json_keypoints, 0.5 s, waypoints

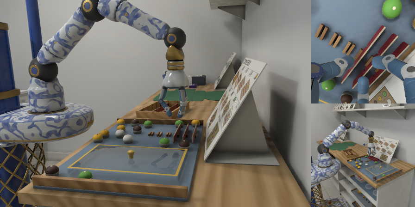R 611 -85 90, 0 0 -100, 100 5 0, 30, tips 0 -23 147, 20 12 147, -20 12 146. Base. Camera 729 -1019 307, -20 96 -19, 98 19 -4
{"arm": {"points": [611.4, -85.4, 209.7, 586.4, -86.6, 89.7, 636.5, -84.1, 89.7], "thumb": [0.0, -23.3, 146.9], "index": [19.9, 11.6, 146.5], "middle": [-19.8, 11.7, 146.3]}, "base": [0.0, 0.0, 0.000]}

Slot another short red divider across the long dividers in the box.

{"arm": {"points": [616.6, -100.2, 166.8, 591.5, -99.9, 46.8, 642.0, -101.4, 46.9], "thumb": [0.0, -23.4, 146.9], "index": [20.4, 11.5, 146.6], "middle": [-19.9, 11.7, 146.3]}, "base": [0.1, -0.3, 0.000]}
